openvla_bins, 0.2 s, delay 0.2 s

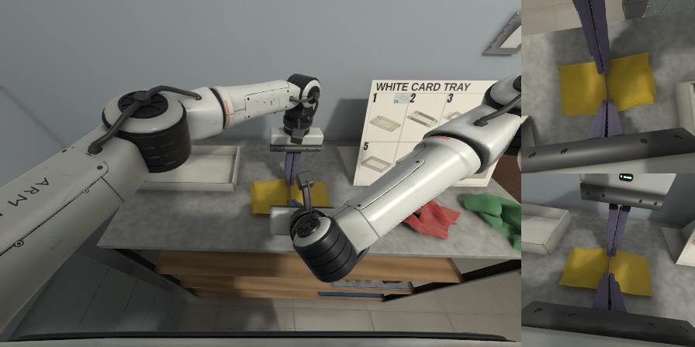R 86 85 491, 2 -5 100, 100 2 -1, 2. L 89 21 551, 0 77 64, -100 -1 1, 2. Base. Head 0 49. Camera 1351, 0 -66 -75

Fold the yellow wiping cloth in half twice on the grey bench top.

128 131 132 128 128 128 0 127 132 131 128 128 128 0 128 128 128 128 128
